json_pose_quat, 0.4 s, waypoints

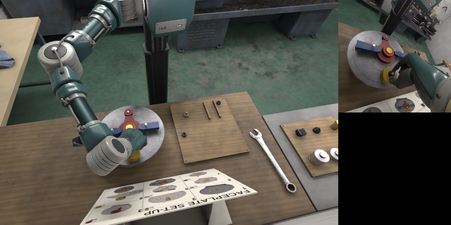R 533 -256 108, 0 1 -100, -82 58 0, 7, tips 15 31 124, 15 62 126, 7 44 74, -10 40 66, -22 39 60. Base. Camera 840 -230 734, -55 19 -82, 30 95 2
{"arm": {"position": [0.533, -0.256, 0.108], "rotation": [0.001, -0.461, 0.888, 0.003], "gripper": 0.007, "thumb": [0.015, 0.031, 0.124], "index": [0.015, 0.062, 0.126], "middle": [0.007, 0.044, 0.074], "ring": [-0.010, 0.040, 0.066], "little": [-0.022, 0.039, 0.060]}, "base": [0.000, 0.000, 0.000]}

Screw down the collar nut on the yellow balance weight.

{"arm": {"position": [0.533, -0.257, 0.108], "rotation": [-0.001, -0.358, 0.934, 0.000], "gripper": 0.000, "thumb": [0.015, 0.037, 0.123], "index": [0.017, 0.052, 0.123], "middle": [0.007, 0.044, 0.072], "ring": [-0.010, 0.040, 0.064], "little": [-0.021, 0.039, 0.058]}}
